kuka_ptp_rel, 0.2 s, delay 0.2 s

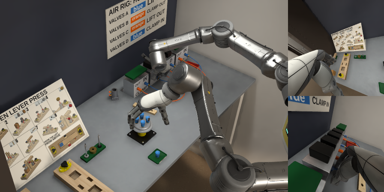R joints 64 78 -83 64 -112 85 -35, 574 -685 50, 25 -17 -95, -69 -72 -5, 0, tips 18 39 122, 19 61 124, 7 49 68, -11 46 60. L joints 93 33 -59 100 62 -99 80, 672 -29 356, 0 0 -100, -100 0 0, 104, tips 9 10 133, 25 -112 135, 6 -113 135, -11 -113 131. Torso joints 729. Base. Camera 775 931 1276, -6 -76 -64, -100 6 3

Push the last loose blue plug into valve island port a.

R: PTP_REL {A1 0.00, A2 0.16, A3 -0.02, A4 0.43, A5 -0.01, A6 0.09, A7 0.26}
R: GRIP(0.1)
